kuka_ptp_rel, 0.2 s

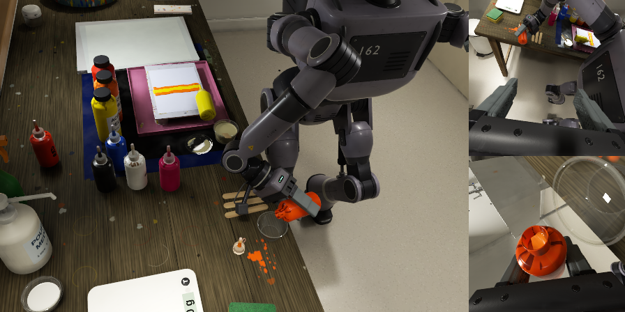R joints 113 0 138 105 107 94 -51, 471 -308 66, 53 70 -47, -46 -22 -86, 52. L joints 93 37 -46 101 -55 91 -11, 356 85 367, -12 -73 -68, -99 5 12, 94. Torso joints 255. Camera 929 -669 826, -63 23 -74, 25 96 9

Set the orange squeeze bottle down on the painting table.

R: PTP_REL {A1 -1.20, A2 3.19, A3 1.47, A4 -2.81, A5 -1.48, A6 3.06, A7 3.68}
R: GRIP(42.1)
L: PTP_REL {A1 0.04, A2 -0.03, A3 -0.01, A4 -0.06, A5 0.01, A6 0.02, A7 0.01}
